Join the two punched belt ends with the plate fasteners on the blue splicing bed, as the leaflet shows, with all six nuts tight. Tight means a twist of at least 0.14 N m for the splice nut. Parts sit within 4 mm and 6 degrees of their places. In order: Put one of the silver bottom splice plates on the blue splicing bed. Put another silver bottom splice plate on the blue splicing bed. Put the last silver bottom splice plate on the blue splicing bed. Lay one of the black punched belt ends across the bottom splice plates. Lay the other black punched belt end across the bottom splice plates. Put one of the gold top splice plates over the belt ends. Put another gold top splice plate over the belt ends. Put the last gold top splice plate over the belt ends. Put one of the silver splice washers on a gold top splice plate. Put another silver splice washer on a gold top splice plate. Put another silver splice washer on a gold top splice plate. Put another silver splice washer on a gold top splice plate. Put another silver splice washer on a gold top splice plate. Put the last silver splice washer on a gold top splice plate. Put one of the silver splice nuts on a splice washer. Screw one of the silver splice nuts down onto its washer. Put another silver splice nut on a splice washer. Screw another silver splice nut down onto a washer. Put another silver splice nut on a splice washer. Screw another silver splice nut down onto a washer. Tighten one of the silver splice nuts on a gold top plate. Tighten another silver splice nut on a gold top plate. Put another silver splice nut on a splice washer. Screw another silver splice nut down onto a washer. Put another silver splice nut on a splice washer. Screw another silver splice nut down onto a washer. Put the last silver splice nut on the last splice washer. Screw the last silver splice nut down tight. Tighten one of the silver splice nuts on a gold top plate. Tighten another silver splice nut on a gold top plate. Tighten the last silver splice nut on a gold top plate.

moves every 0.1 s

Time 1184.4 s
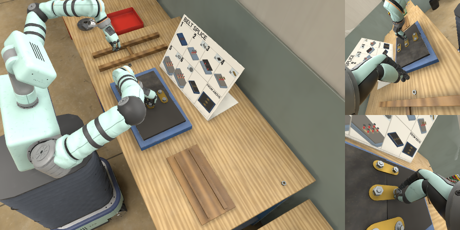C556 R475744427500600500597500476006t513526604i513551606m505538553e467668366 L431721491499600500422499563000t511451599i517467602m504463602e344689516

R499498498500510500500
hold
hold
Rt500509498i501491497
Rt500503499i500497499
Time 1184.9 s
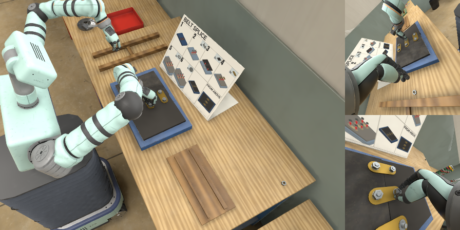C556 R475744427500600500594500467007t513526605i513551606m505538553e465667369 L431721491499600500422499563000t511451599i517467602m504463602e344689516

R500499499t500499500i500501500
Rt500499500i500501500
R499499498t500498500i500502500
Rt500498500i500502500
Rt500494500i500507500m500500501
Rt500493500i500509500m500501503
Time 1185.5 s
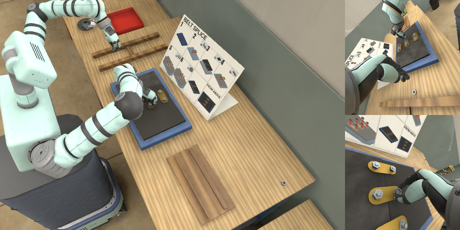C556 R475744427500600500594500467012t513522605i513555606m505538553e465667369 L431721491499600500422499563000t511451599i517467602m504463602e344689516

Rt500495500i500507500m500500504
Rm500500505
Ri500500499m500500505
Rm500499504
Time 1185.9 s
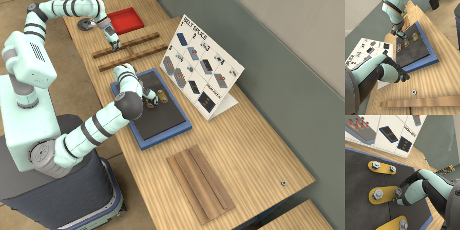C556 R475744427500600500594500467020t513518605i513561606m505538558e465667369 L431721491499600500422499563000t511451599i517467602m504463602e344689516

R500498499500498500500m500499504
R500498499500488500500
R499499499500476500500
R500499498500463500500
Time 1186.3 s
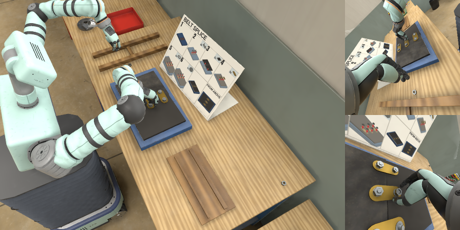C556 R475744428500600500599500486019t513517605i513561605m505537562e468669364 L431721491499600500422499563000t511451599i517467602m504463602e344689516

R500499498500454500500
R500499498501450500500
R500498498501448501500
R500498498501448501500
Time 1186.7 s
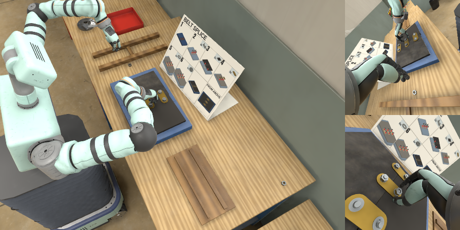C556 R475744427500600499583501556019t513517605i513561605m505537562e477680345 L431721490499600500422499563000t511451599i517467602m504463602e344689516

R499499498501448500500
R499499498501448500500
R500498499501449501500
R501498500501449501500
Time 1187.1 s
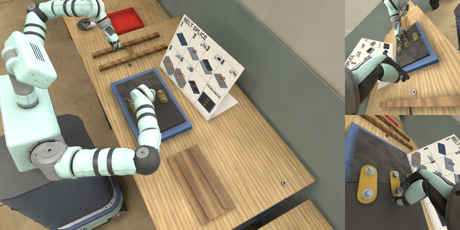C556 R475744427501600499518501598019t513517605i513561605m505537562e479689332 L431721490499600500422499563000t511451599i517467602m504463602e344689516

R500498500501449501500
R499499499501448501500
R499499499500448501500
R499498499500448501500
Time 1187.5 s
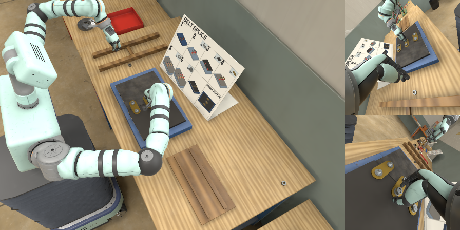C556 R476744427501600499451501587019t513517605i513561605m505537562e480700337 L431721490499600500422499563000t511451599i517467602m504463602e344689516

R499498500500450501500
R498499500500459501500
R498499500500469501500
R499498499499482500500
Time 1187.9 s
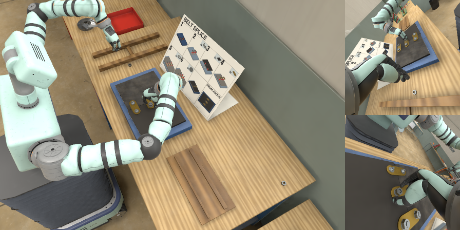C556 R476744427500600501405499533019t513517605i513561605m505537562e479703352 L431721491499600500422499563000t511451599i517467602m504463602e344689516

hold
hold
hold
Rt500505500i500496500
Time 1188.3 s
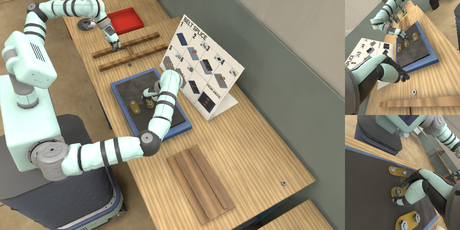C556 R476744427500600500404500528019t513517605i513561605m505537562e478702354 L431721491499600500422499563000t511451599i517467602m504463602e344689516

hold
Rt500505500
Rt500505500i500496500
Rt500504500
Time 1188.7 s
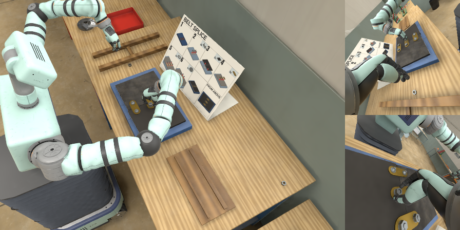C556 R476744427500600500404500528012t513523605i513557605m505537562e478702354 L431721491499600500422499563000t511451599i517467602m504463602e344689516

Rt500504500i500496500
Rt500505500i500496500
Rt500505500i500496500
Rt500503500i500501500
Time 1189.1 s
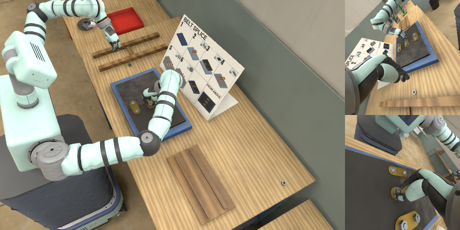C556 R476744427500600500404500528006t513527605i513554605m505537562e478702354 L431721491499600500422499563000t511451599i517467602m504463602e344689516

Rt500504499i500496499
Rt500508497i501492497m500500498
Rt501510496i502488496m500500497
R499499499500507500500i502489497
R499499499500518500500t501510497m500500497
R499498498501531500500t501511497
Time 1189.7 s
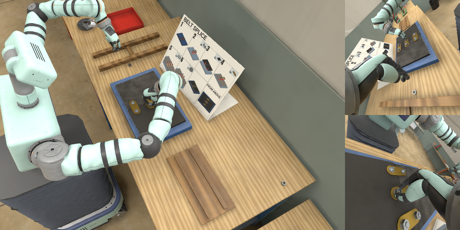C556 R476744427500600499408500540005t513528604i513552605m505537559e479703351 L431721491499600500422499563000t511451599i517467602m504463602e344689516

R499498498501543500500m500500497e506496464
R500499498500549500500
R500498499500551500500
R500498499501551500500m500500498
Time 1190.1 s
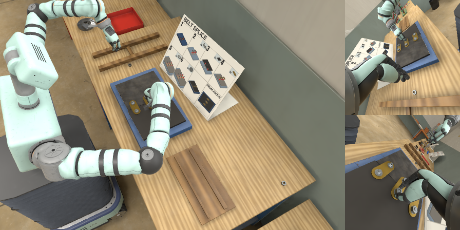C556 R476744427500600499457501590005t513528604i514553605m506537556e480698336 L431721491499600500422499563000t511451599i517467602m504463602e344689516

R499499498501551500500
R499499498501551499500
R500499499501551499500m500500498
R500498499501552500500
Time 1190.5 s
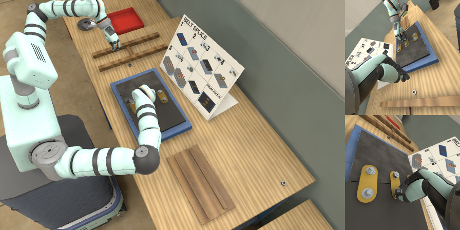C556 R475744427500600499533501594004t513528604i514553605m506537555e479686333 L431721491499600500422499563000t511451599i517467602m504463602e344689516

R500498499500552500500
R500498499500552499500
R500498499499552499500
R500498499499552499500
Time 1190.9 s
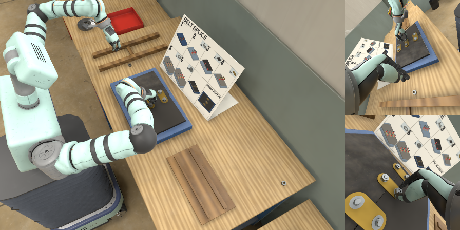C556 R475744427499600500586501551004t513528604i514553605m506537553e476677348 L431721491499600500422499563000t511451599i517467602m504463602e344689516

R500498498499551499500e477473552 Le502502500
R500498498499546499500
R500497498499537499500
R500497498499524499500
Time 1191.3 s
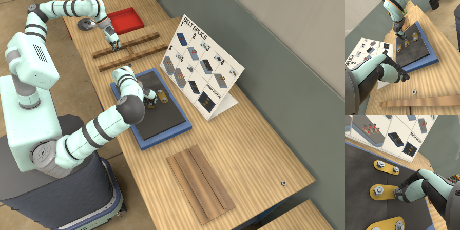C556 R475744428500600501597501476005t513527605i514552605m506537553e466667366 L431721491499600500422499563000t511451599i517467602m504463602e344689516

R500498498499511499500
hold
hold
hold
Rt501506499i500496499
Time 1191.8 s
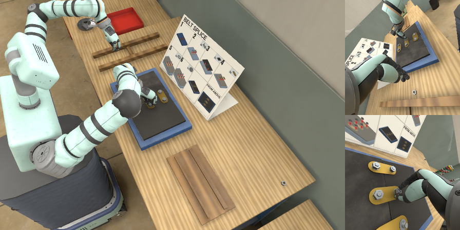C556 R475744428501600500594499467006t513526605i513552605m506537553e464666369 L431721491499600500422499563000t511451599i517467602m504463602e344689516

R500499498t501500500i500500501
Rt500499500i500501500
Rt500499500i500502500
Rt500499499i500502499
Rt500498500i500503500
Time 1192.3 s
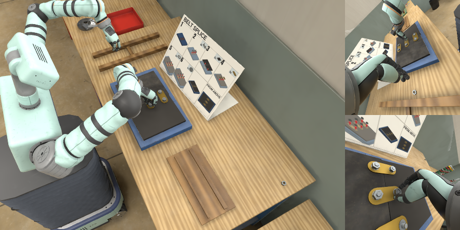C556 R475744427500600500594499467009t513524605i513554605m506537553e464666369 L431721491499600500422499563000t511451599i517467602m504463602e344689516

Rt500491499i500508500m500499503
Ri500506500m500500505
Rt500495500i499504500m500500506
Rt500499500m500500505
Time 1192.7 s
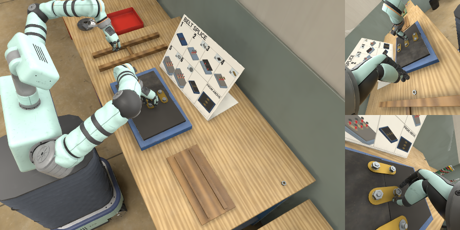C556 R475744427500600500594499467019t513517604i513560605m506537559e464666369 L431721491499600500422499563000t511451599i517467602m504463602e344689516

R499499499500493500500i499501500m500500504
R499499499500482500500
R500499498500469501500m500500502
R500499498500457501500
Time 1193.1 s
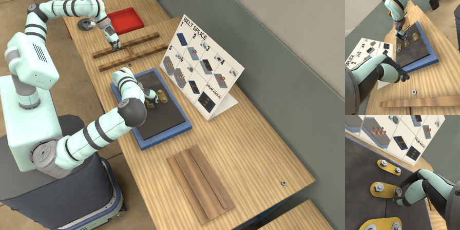C556 R475744428500600499600500493019t513517604i512561605m506537562e468669363 L431721491499600500422499563000t511451599i517467602m504463602e344689516

R500498498501451500500
R500498498501449500500
R499499498501449500500
R499499499501449501500
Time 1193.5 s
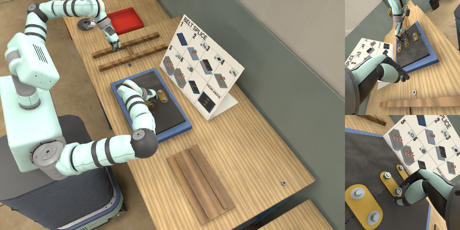C556 R475744427500600499570501571019t513517604i512561605m506536562e477680343 L431721490499600500422499563000t511451599i517467602m504463602e344689516

R500499499500448501500
R501499499501448500500
R501498499502448501500
R500498499501448501500
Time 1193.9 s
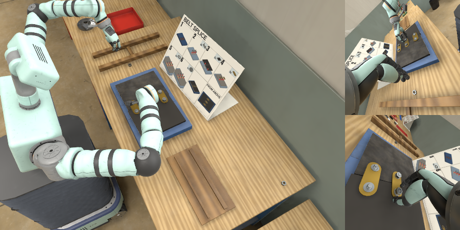C556 R476744427501600499498501600019t513517604i512561605m506536562e480690332 L431721491499600500422499563000t511451599i517467602m504463602e344689516

R500499499501449501500
R500499500501449501500
R499498500500448501500
R498498500500448501500
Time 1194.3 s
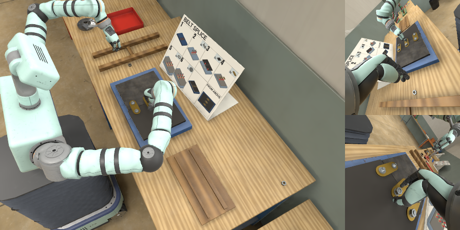C556 R476744427501600500428501570019t513517604i512561605m506536562e481700339 L431721491499600500422499563000t511451599i517467602m504463602e344689516

R498499500500453501500e495507542
R498499499500463501500e493501537
R498498499500476500500
R498499499500489500500
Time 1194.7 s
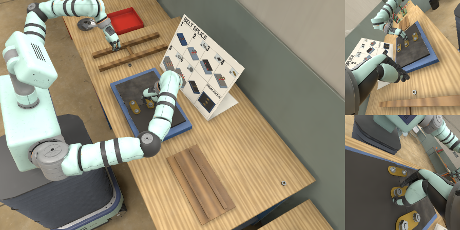C556 R475744427500600501404500529019t513517604i512561605m506536562e479702353 L431721491499600500422499563000t511451599i517467602m504463602e344688516

hold
hold
hold
Rt500505500i500495500
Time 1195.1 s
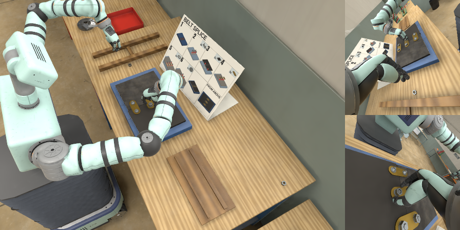C556 R476744427500600500404500528019t513517604i512561605m506536562e478702354 L431721491499600500422499563000t511451599i517467602m504463602e344688516

hold
Rt500505500i500495500
Rt500504500i500495500
Rt500504500i501495500
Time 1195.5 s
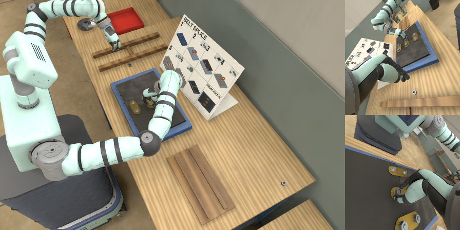C556 R476744427500600500404500528010t513523604i512555605m506536562e478702354 L431721491499600500422499563000t511451599i517467602m504463602e344688516

Rt500504500i501495500
Rt500504500i501495500
Rt500504500i500499500
R500499498500507500500t500503499i500496499
R500499498500518500500t501507497i501492497m500500498
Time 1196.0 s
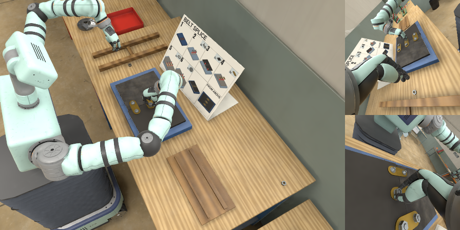C556 R476744427500600500405500532006t513526605i513553606m506536562e479702353 L431721491499600500422499563000t511451599i517467602m504463602e344688516

R499499498500531500500t501510497i502488496m500500497
R500499498500543500500t501510497
R500498498500549500500m500500497e503488463
R500498498500551500500m500500497
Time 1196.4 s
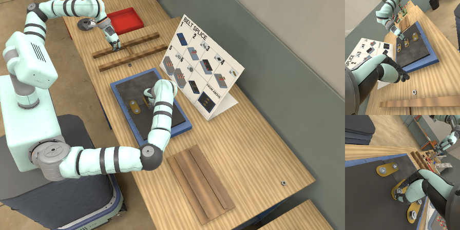C556 R475744427500600499432501574005t512527604i514552605m506537560e480700339 L431721491499600500422499563000t511451599i517467602m504463602e344689516

R500498498501552500500
R500498498501552500500t502509497m500500497
R500498498501551500500
R500498498501551499500
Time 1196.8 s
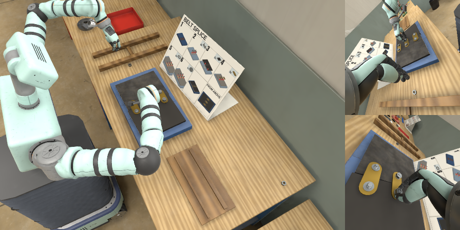C556 R475744427500600499504501600005t512527604i514552605m506537556e479687332 L431721491499600500422499563000t511451599i517467602m504463602e344689516

R500498498501552499500m500500498
R500498498501552500500
R499498498500552499500
R499498498499552499500m500501499
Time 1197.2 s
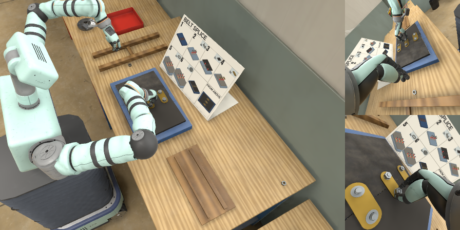C556 R475744427499600500574501568005t513527604i514552605m506537554e477678344 L431721491499600500422499563000t511451599i517467602m504463602e344689516

R499498499499552499500
R499498499499552499500
R499497498499547499500
R499497498499537499500
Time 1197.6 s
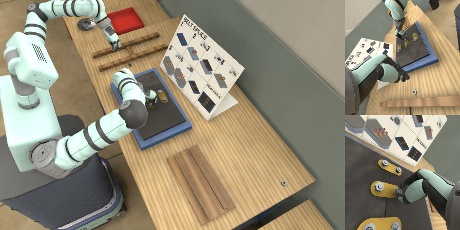C556 R475744427499600500599501489005t513527604i514552605m506538553e468668364 L431721491499600500422499563000t511451599i517467602m504463602e344689516

R500497498500524499500
R500497498500511499500
hold
hold
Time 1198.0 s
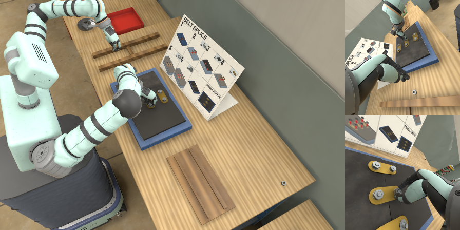C556 R475744427500600500594500467006t513526604i514551605m506538553e464666369 L431721491499600500422499563000t511451599i517467602m504463602e344689516

hold
Rt501505499i500495499
Rt500501500i500500501
Rt500499500i500501500
R499499498t500499500i500501500
Rt500498500i500502499
R500499499t500497500i500503500
